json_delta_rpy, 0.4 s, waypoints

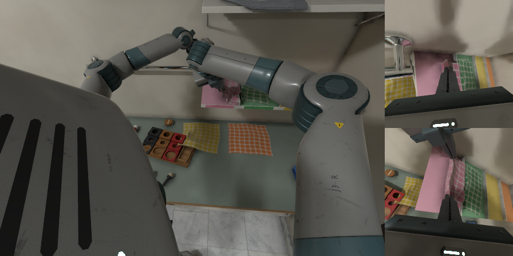R 713 207 418, 65 2 -76, 46 -80 38, 3. L 867 302 416, 64 -37 -68, 37 -63 69, 2. Base. Camera 110 -83 834, 57 43 -71, 58 -82 -3

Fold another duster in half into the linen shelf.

{"right": {"position": {"x": -7.1, "y": 12.4, "z": -11.7}, "rotation": {"roll": -1.5, "pitch": -0.8, "yaw": -0.1}}, "left": {"position": {"x": -7.7, "y": 12.4, "z": -11.0}, "rotation": {"roll": 4.6, "pitch": 2.6, "yaw": 0.1}, "grip": 0.01}}
